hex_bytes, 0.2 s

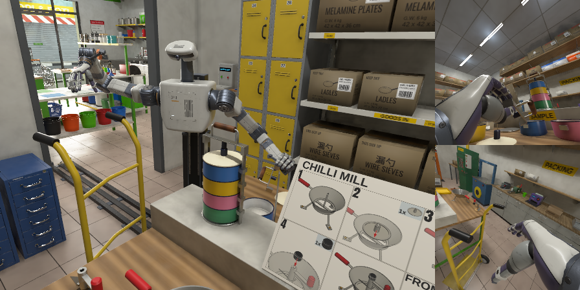R -614 217 1325, 31 91 -28, -27 -20 -94, 96, tips 15 -12 123, 21 106 124, 4 106 125, -13 107 122, -28 104 102. L 289 534 1186, -56 10 -82, -24 93 28, 16, tips 15 -32 124, 21 -62 125, 4 -63 125, -12 -58 122, -28 -59 109. Base. Camera 638, 1 34 94, 100 -2 0

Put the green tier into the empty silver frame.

80080080080080080000080080080080080080080080080080080080080080080089590F7B38458977E6FE4800800800800800800800800800800800800800800800800800800
